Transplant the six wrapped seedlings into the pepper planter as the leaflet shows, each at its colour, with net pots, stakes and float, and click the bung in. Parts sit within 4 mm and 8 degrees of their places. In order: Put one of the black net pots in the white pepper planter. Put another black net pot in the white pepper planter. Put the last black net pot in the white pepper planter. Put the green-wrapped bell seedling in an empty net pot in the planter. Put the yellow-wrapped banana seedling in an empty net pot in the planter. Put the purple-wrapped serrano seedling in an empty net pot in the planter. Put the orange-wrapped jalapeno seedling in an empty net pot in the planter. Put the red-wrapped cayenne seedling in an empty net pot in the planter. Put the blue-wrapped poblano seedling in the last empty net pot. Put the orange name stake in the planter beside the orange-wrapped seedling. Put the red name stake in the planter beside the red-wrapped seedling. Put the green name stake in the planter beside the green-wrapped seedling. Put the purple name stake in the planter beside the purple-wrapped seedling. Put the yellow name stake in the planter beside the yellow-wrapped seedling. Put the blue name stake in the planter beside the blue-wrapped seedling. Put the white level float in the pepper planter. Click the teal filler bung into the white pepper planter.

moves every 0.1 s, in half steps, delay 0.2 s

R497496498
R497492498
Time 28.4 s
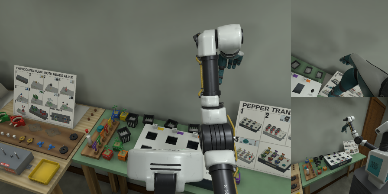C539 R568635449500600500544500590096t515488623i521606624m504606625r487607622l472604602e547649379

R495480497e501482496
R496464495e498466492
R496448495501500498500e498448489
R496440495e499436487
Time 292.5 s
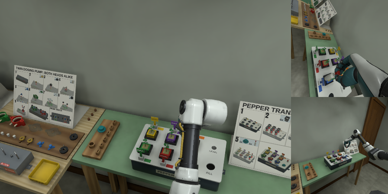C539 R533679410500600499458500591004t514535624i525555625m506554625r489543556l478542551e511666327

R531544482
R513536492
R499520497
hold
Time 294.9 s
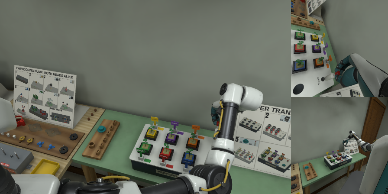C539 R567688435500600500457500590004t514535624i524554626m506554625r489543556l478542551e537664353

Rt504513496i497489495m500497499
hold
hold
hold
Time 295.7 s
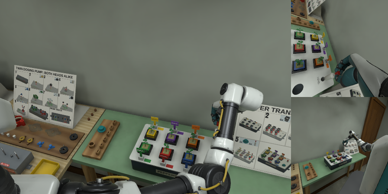C539 R567689436500600499457500590004t515535624i525554625m506554625r489543556l478542551e537664353

hold
hold
hold
hold
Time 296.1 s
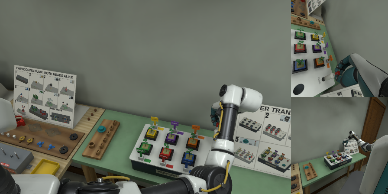C539 R566689436500600499457500590004t515535624i525554625m506554625r489543556l478542551e537664352

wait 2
R498512499
R498528499503502499500
R498540499
R498536499
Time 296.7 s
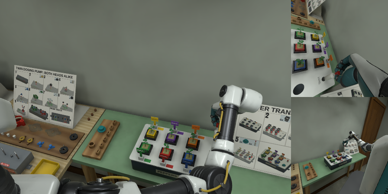C539 R567692436500600500457500590004t515535624i525554625m506554625r489543556l478542551e537665351

R497526498
R496518499
hold
hold
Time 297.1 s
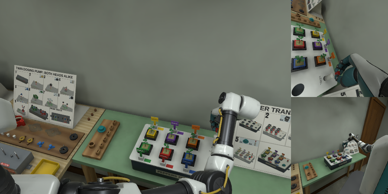C539 R567698436500600501458499591004t515535624i525554625m506554625r489543556l478542551e537667350

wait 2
R498502496
R498506496
R498510496
R497508498
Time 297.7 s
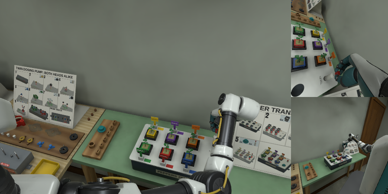C539 R567700436500600500458500591004t515535624i525554625m506554625r489543556l478542551e537668349

R497508498
R497506498
R497502498
hold
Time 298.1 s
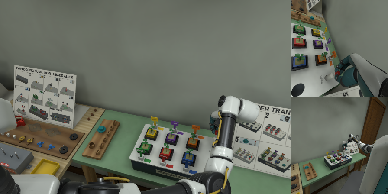C539 R567702436500600501458499591004t515535624i525554625m506554625r489543556l478542551e537668349

hold
R497508498498498499500
R497522498
R497538498
R498546496
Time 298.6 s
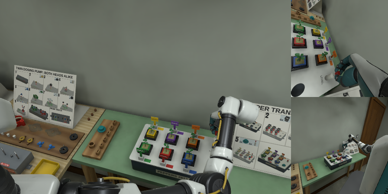C539 R567703436500600500457500590004t515535624i525554625m506554625r489543556l478542551e536669349

R496550495
R497550498
R497540498
R497532498
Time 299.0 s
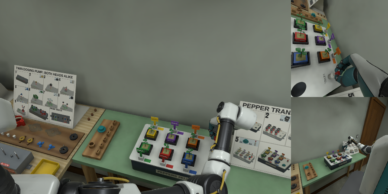C539 R567712436500600500457500590004t515535624i525554625m506554625r489543556l478542551e535672350

R498518496t502513495
R498510496
hold
R497498498
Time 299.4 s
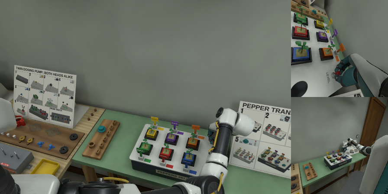C539 R567719436500600500457500590004t515535624i524554625m506554625r489543556l478542551e533674350

hold
hold
Rt502507498i498495498m500498499
Rt500500501i500499500m500499500
Rt500498500i500502500m500502500
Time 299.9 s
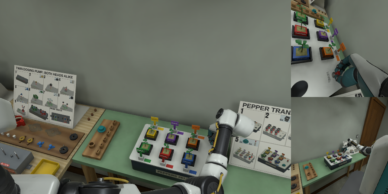C539 R567720436500600500457500590004t514535624i524554625m506554625r489543556l478542551e533674350

Rt500496500i500504500m500505500
Rt500490500i501512500m500512500r500499502l500499501
Rt501489500i499514500m500515500r501497503l501498505
Rt501496500i499509500m500510500r500498506l500499503
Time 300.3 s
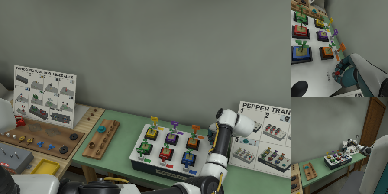C539 R567720436500600500457500590009t514532624i525557625m506556625r489543556l478542551e533674350

Rr500499504l501499505
Rm501500501l501499504
Rr500500502
Rr500500502l500499502
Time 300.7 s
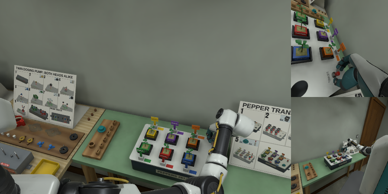C539 R567720436500600500457500590029t515525624i524569625m506569625r490540562l478540556e533674350

Rr500500502
Rr500500502l500500501
Rr500500502
R497484498
R497462498
R486440503t500493500i500507500m500507500
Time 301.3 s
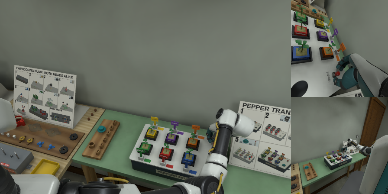C539 R567720436500600500457500590029t515525624i524569625m507569626r490540565l478539559e533674350

R471424512500502500500
R446426524500504500500i500505500
R423436538
R404456544499504502500
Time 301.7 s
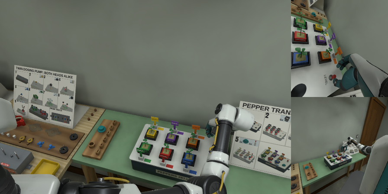C539 R564709437500600500457500590040t515520624i524575625m507575626r490540566l478539559e534672350

R395470551499504502500
R394478552500504500500
R394486552500504500500
R394488552502504501500
